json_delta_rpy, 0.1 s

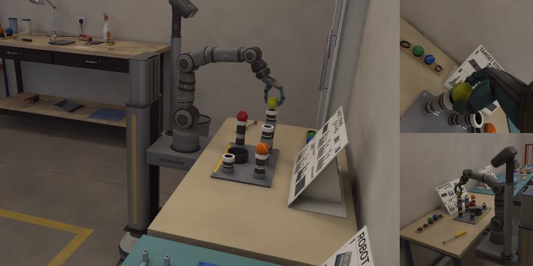R 462 -78 244, 0 0 -100, 98 -19 0, 42, tips 13 12 104, 18 66 105, 4 66 106. Base. Camera 585 -1716 701, -24 90 -36, 96 28 5

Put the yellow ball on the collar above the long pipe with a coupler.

{"arm": {"position": {"x": 0.1, "y": -0.4, "z": -2.8}, "grip": 0.34}}
